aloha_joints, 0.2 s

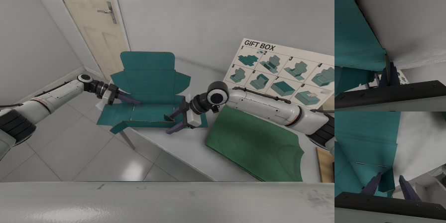R joints 59 41 -75 112 80 -60 -24, 400 -11 30, 2 57 -82, -100 3 0, 66. L joints 60 38 -72 50 135 -75 -100, 552 163 19, -2 -87 -50, 100 -3 0, 3. Torso joints 336. Base. Head 0 54. Camera 142 0 495, 58 0 -81, 0 -100 0
[1.040, 0.667, -1.252, 0.868, 2.363, -1.305, -1.746, 0.02, 1.025, 0.709, -1.313, 1.949, 1.391, -1.049, -0.420, 0.52, 0.336, 0.000, 0.000, 0.000, 0.001, 0.948]

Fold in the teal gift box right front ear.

[1.034, 0.666, -1.255, 0.867, 2.359, -1.297, -1.748, 0.02, 1.024, 0.723, -1.308, 1.951, 1.403, -1.050, -0.434, 0.52, 0.336, 0.000, 0.000, 0.000, -0.001, 0.948]
